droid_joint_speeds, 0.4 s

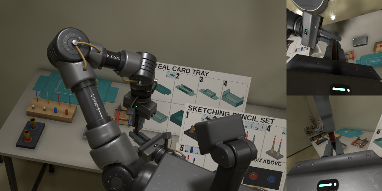R joints 50 -16 -89 92 13 -32 -136, 371 373 922, 31 95 0, 95 -31 -1, 10. L joints -22 134 32 135 -61 29 -26, 369 361 976, -1 0 -100, 17 99 0, 13. Torso joints 606. Base. Camera -541 -9 1950, 71 28 -65, 43 -90 9

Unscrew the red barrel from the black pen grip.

[0.00, 0.00, 0.00, 0.00, 0.00, 0.00, 0.00, 0.94, 0.02, 0.02, -0.04, 0.00, 0.04, 0.00, 1.36, 0.91, 0.000, 0.000, 0.000, 0.000]
